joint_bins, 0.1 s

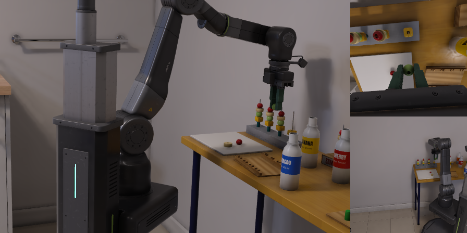R joints 34 29 72 0 79 6, 442 -342 975, -1 0 -100, -64 -77 0, 22. Torso joints 337. Base. Camera -1405 -837 1352, 88 41 -22, 43 -90 4

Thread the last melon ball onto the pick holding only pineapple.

129 134 119 128 131 127 38 128 128 128 128
